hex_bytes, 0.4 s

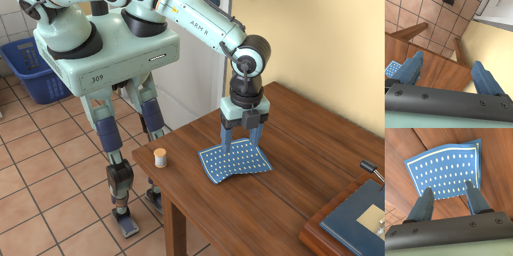R 112 525 577, 0 100 0, 96 0 28, 60. L 31 355 905, 0 100 0, 60 0 80, 91. Camera 591, 0 64 77, 100 0 0

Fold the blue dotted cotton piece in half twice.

6EE7D096B80180B79A5D78007FF800800800800070
